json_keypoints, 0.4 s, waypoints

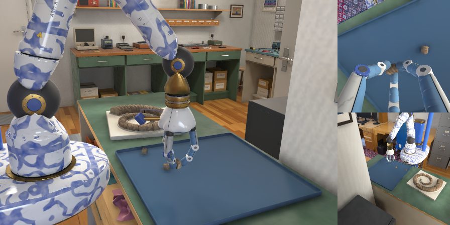R 384 -87 76, 1 0 -100, 78 62 0, 15, tips 0 -16 147, 12 7 146, -14 9 147. Base. Camera 78 -716 441, 39 86 -32, 91 -41 2
{"arm": {"points": [383.5, -86.8, 196.0, 370.5, -97.9, 75.9, 398.2, -76.0, 76.1], "thumb": [0.0, -16.0, 146.6], "index": [12.1, 7.1, 145.5], "middle": [-14.5, 8.8, 146.6]}, "base": [0.0, 0.0, 0.000]}

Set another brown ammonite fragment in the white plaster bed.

{"arm": {"points": [401.6, -4.1, 203.6, 397.5, -13.1, 83.5, 406.2, 5.1, 83.6], "thumb": [0.0, -10.9, 145.0], "index": [10.5, 6.9, 145.1], "middle": [-9.6, 2.8, 143.7]}, "base": [0.1, 0.0, 0.000]}
